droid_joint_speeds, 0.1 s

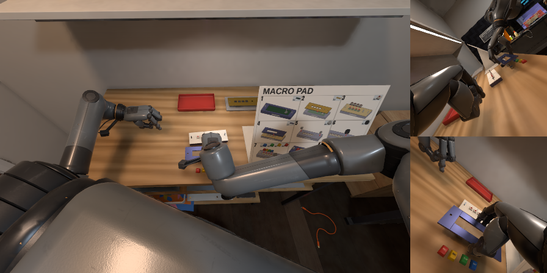R joints 78 27 -105 123 20 -77 109, 386 124 60, 8 2 -100, 92 39 8, 52, tips 17 11 124, 26 79 125, 6 80 125, -14 43 57. L joints -14 31 29 107 102 -87 -71, 420 359 66, 25 -47 -85, -40 75 -53, 0, tips 23 -44 81, 23 -47 124, 6 -44 75, -13 -41 67. Torso joints 630. Head 22 56. Camera 116 27 593, 52 21 -83, 37 -93 0

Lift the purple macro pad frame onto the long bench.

[-0.10, -0.05, -0.11, 0.07, -0.16, -0.15, 0.14, 0.61, 0.000, 0.000, 0.000, 0.000, 0.000, 0.000, 0.000, 0.000, 0.000, 0.000, 0.000, 0.000, 0.01, 0.00, -0.01, -0.02, 0.00, 0.00, -0.01, 1.00, 0.000, 0.000, 0.000, 0.000, 0.000, 0.000, 0.000, 0.000, 0.000, 0.000, 0.000, 0.000, 0.001, 0.00, 0.00]
